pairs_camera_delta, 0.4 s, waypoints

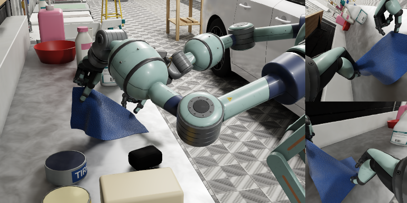R -72 20 1242, -39 90 -18, -79 -23 57, 20, tips 15 22 124, 15 71 125, 6 44 74, -10 40 66. L -202 -16 1091, -41 89 21, 32 36 -88, 0, tips 14 -34 125, 17 -49 125, 7 -46 62, -11 -44 56. Camera 1419, -1 -93 -37

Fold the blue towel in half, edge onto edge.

R: position x=-8 y=+26 z=-3 rotation rx=+0.0 ry=+0.0 rz=+0.1 grip=+1 thumb thumb_x=+0 thumb_y=+0 thumb_z=+0 index index_x=+0 index_y=+0 index_z=+0 middle middle_x=+0 middle_y=+0 middle_z=+0 ring ring_x=+0 ring_y=+0 ring_z=-1 | L: position x=+0 y=+0 z=+0 thumb thumb_x=+2 thumb_y=-16 thumb_z=-5 index index_x=+3 index_y=+15 index_z=-6 middle middle_x=+0 middle_y=+0 middle_z=+0 ring ring_x=+0 ring_y=+0 ring_z=-1
